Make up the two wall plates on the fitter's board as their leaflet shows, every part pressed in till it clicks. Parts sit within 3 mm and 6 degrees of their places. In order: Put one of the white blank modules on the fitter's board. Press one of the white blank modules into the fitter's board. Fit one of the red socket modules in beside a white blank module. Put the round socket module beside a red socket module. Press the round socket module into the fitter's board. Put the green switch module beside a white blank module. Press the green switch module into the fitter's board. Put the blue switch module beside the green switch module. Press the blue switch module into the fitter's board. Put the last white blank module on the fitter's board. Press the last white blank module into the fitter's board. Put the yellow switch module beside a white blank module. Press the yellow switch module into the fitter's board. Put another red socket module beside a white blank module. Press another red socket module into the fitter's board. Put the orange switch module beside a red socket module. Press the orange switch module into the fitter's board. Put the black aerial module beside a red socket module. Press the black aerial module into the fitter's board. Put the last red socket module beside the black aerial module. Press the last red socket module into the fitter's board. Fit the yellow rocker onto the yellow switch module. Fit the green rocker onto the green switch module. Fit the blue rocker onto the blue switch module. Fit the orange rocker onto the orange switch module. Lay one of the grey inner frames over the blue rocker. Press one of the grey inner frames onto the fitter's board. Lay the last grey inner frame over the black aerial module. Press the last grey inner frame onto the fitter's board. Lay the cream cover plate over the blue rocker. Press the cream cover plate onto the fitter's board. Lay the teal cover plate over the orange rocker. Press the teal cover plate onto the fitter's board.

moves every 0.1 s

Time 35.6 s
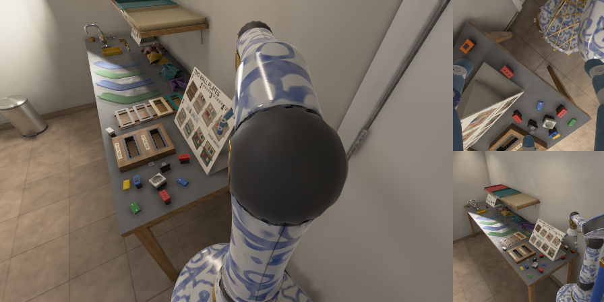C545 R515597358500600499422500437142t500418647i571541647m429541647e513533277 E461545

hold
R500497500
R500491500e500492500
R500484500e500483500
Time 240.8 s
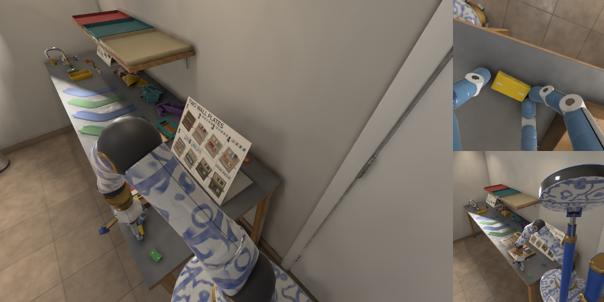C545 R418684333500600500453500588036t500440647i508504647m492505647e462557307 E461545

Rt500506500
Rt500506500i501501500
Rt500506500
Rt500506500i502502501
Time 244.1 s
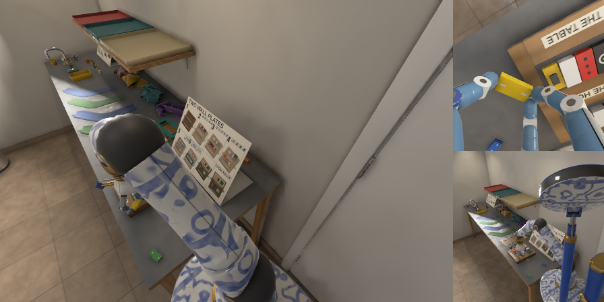C545 R418667352500600503532497595032t500450647i509507648m492507647e464554305 E461545

R500498513501518500500
R500498514501519500500
R500500514500518501500
R500502514500518501500
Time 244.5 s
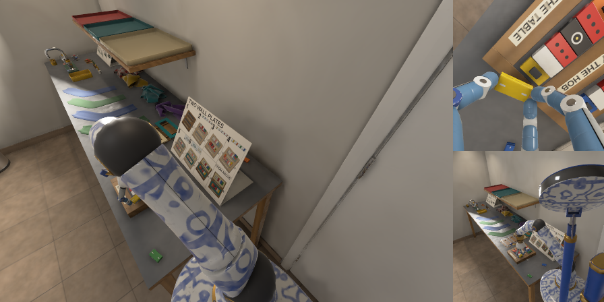C545 R418666358501600504558497582032t500450647i509507648m492507647e462556306 E461545

R500504513501517501500
R499505511501515501500
R499505509500513501500
R500503507500509500500
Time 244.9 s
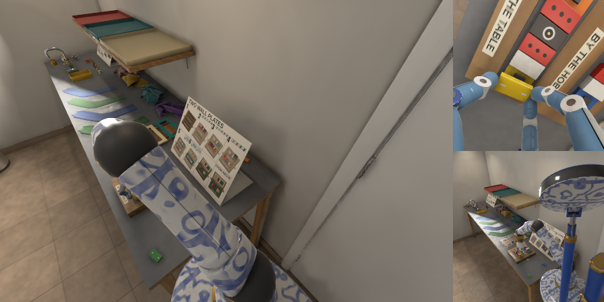C545 R418668363501600504575497566032t500450647i509507648m492507647e460559308 E461545

R500502503500505500500
hold
hold
R501504500501500500500
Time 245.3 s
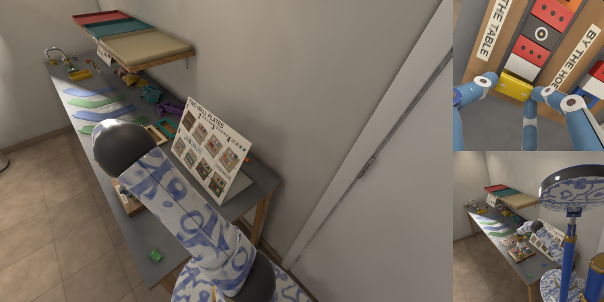C545 R418669364501600504578497562032t500450647i509507648m492507647e459560308 E461545

R501508500
R500510500501500501500
R500510499
R500506499
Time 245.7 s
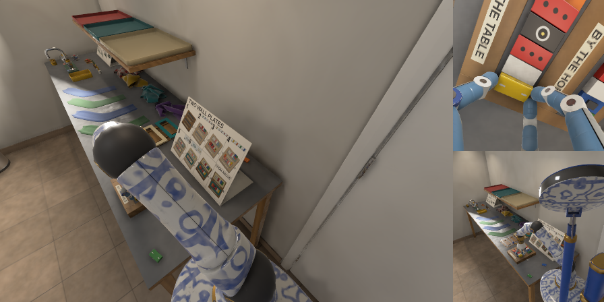C545 R418673364500600505578497562032t500450647i509507648m492507647e458561309 E461545

R500502500
hold
hold
R500501500t500495500i499496499m500497499
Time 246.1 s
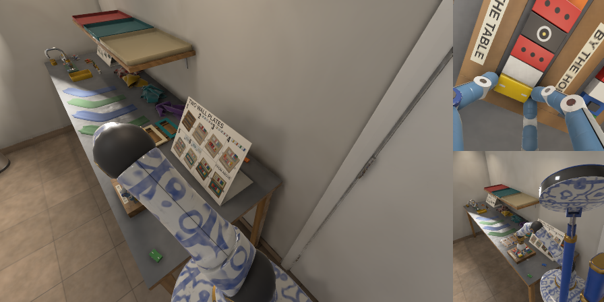C545 R418673364500600505578497562032t500450647i509507648m492507647e458562309 E461545

hold
Rt500495500m500497499
Rt500495500i499497499m500497500
Rt500495500i500497499
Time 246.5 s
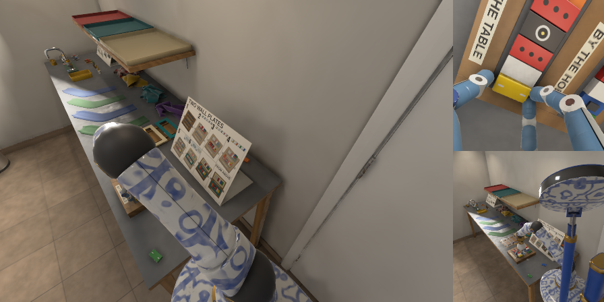C545 R418674364500600505578497562035t500443647i509505647m492506647e458562309 E461545

Rt500495499
hold
hold
hold
R501490501
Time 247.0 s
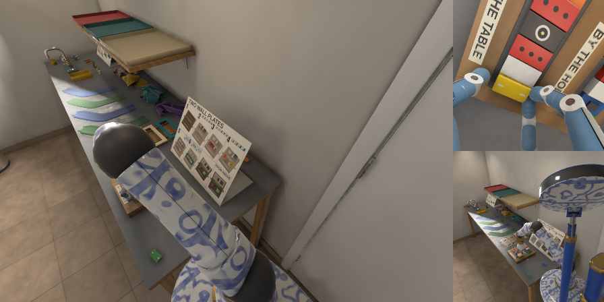C545 R418674364500600505578497562037t500439646i509505647m492505647e458562309 E461545

R502482501
R496486497498499500500t500499500i500501500m500500499
R488497492497499500500m500501500
R486503490497499500500t500498500
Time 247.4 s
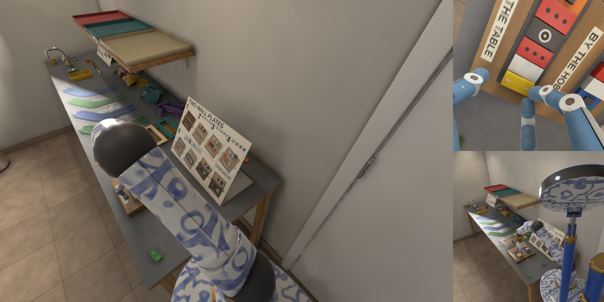C545 R416669362500600503578498563037t500439646i509504647m492504646e459560308 E461545

R488504491497499500500
R493505495
R498507499t500499500
R500506500t500499500
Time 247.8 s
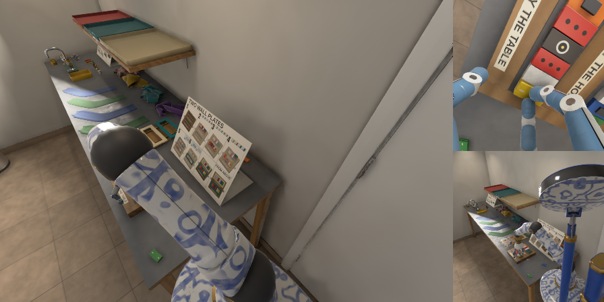C545 R413671360500600500577500563038t500437646i509505647m492504647e457562308 E461545

R501506500
R500507500t500499500
hold
hold
R501497498499499500500
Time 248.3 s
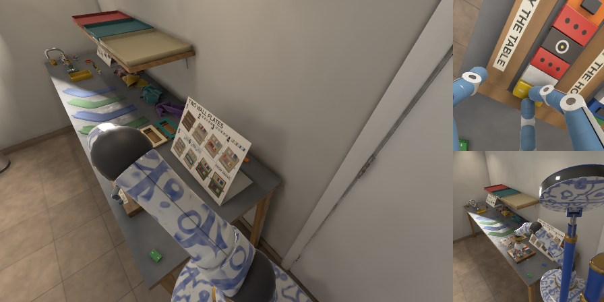C545 R413671360500600501577500563039t500436646i509504646m492504646e456563309 E461545

R502488496499497500500
R504485492500491500500
R506488487501485500500
R507492485501483500500
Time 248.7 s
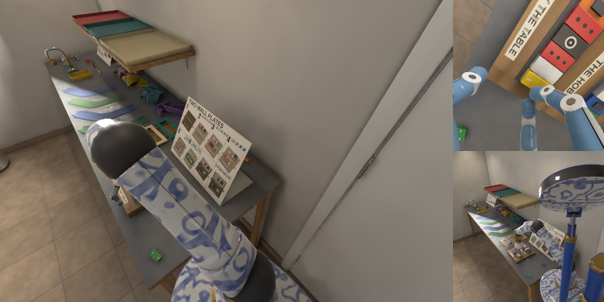C545 R414667356500600501568500573039t500436646i509505647m492505647e460558306 E461545

R507494484500483500500
R507495484500482500500
R507496483500482500500
R508498483500482499500
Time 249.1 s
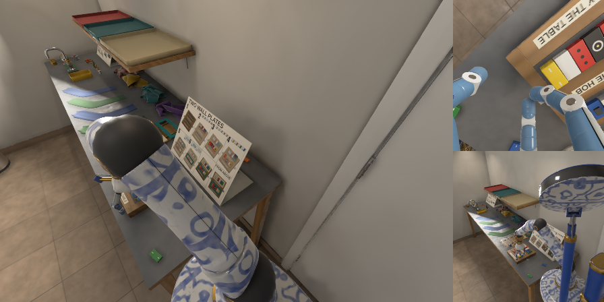C545 R417664349499600501546499589039t500436646i509505647m492505647e465553303 E461545

R508499483499482499500
R507500484499483500500
R507500484500483500500
R507501483500482499500
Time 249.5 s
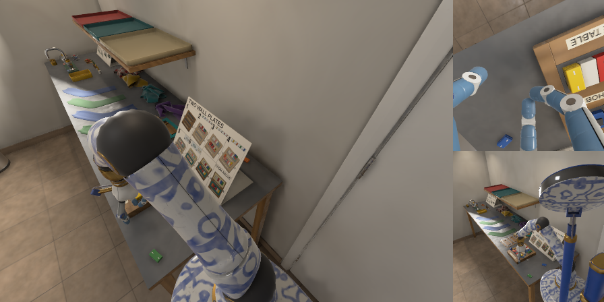C545 R421664342499600501520499598039t500436646i509505647m492505647e469549300 E461545

R507501483500482499500
R507502484500482500500
R507503484500482500500
R508504483499483499500
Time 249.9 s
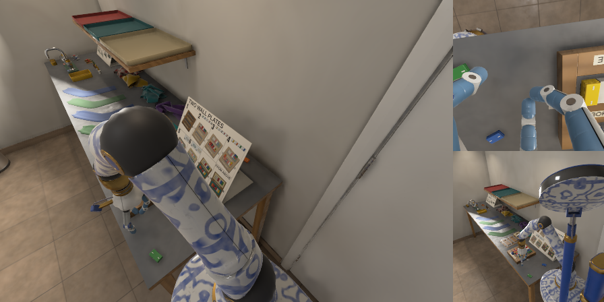C545 R424665334499600501492499600039t500436646i509505647m492505647e472547298 E461545

R507504483499483499500
R508505484500482500500
R507506483500482500500
R507506483500482500500
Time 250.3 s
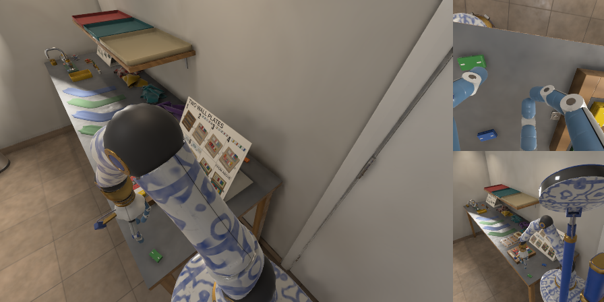C545 R427667327500600501466499594039t500436646i509505647m492505647e474545297 E461545

R507507484500482500500
R508507484499482499500
R507507483499483499500
R507508483500483500500
